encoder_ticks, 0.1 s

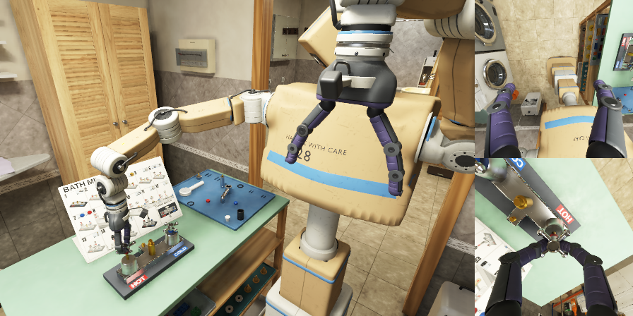R joints 81 42 -105 48 -69 9 55, 448 -476 147, 0 0 -100, 72 69 0, 14, tips 0 -16 145, 0 15 145. L joints 157 -11 -145 67 -60 85 -115, 386 120 595, 1 0 -100, 0 -100 0, 126, tips 0 75 146, 0 -74 147. Torso joints 670. Base. Camera 740 215 759, -72 -57 -40, -63 78 1
2971,2522,850,2591,1259,2151,2672,14,0,-16,145,0,15,145,3840,1924,394,2812,1360,3010,743,126,0,75,146,0,-74,147,670,0,0,2048

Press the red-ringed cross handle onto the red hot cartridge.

2971,2521,850,2589,1260,2151,2671,1,0,8,132,0,-21,124,3840,1924,394,2812,1360,3010,744,126,0,75,146,0,-74,147,670,0,0,2048
